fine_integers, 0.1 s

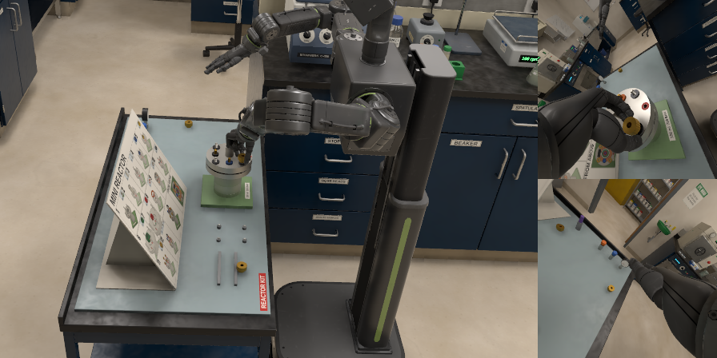R 408 -369 209, 0 -1 -100, 100 1 0, 23, tips 46 87 62, 23 120 82, 4 126 89, -15 122 82, -33 103 72. L 376 40 170, 0 0 -100, -40 91 0, 31, tips 13 -17 104, 20 -61 106, 6 -61 105, -8 -34 55, -18 -33 49. Base. Camera 452 1534 1146, -8 -82 -57, -100 4 8
40795,-36889,20869,22097,22232,-85,2350,4606,8715,6211,2272,12040,8151,352,12610,8923,-1491,12199,8197,-3325,10313,7169,37640,3959,17049,6490,-30697,-37,3109,1270,-1741,10449,2013,-6086,10559,552,-6135,10525,-809,-3416,5534,-1809,-3298,4943,0,0,0

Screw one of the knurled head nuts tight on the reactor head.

40747,-37019,20858,22103,22222,-79,2245,4615,8710,6213,2277,12038,8155,352,12510,8923,-1498,12200,8204,-3366,10224,7196,37644,3904,17106,9661,-29842,-46,3099,1210,-1755,10449,2015,-6025,10553,548,-6141,10521,-810,-3416,5546,-1779,-3276,5031,1,-10,-2
